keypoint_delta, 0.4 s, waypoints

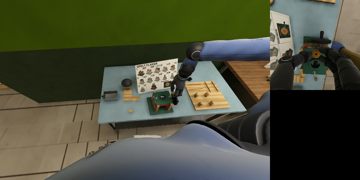R 304 681 421, 0 100 0, 14 0 -99, 17, tips 0 -19 176, 15 20 178, -15 21 178. Base. Camera 888, 0 84 54, 100 0 0

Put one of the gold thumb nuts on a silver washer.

R486506497501499485497499514t500508497i500493498m500493498 B500500500
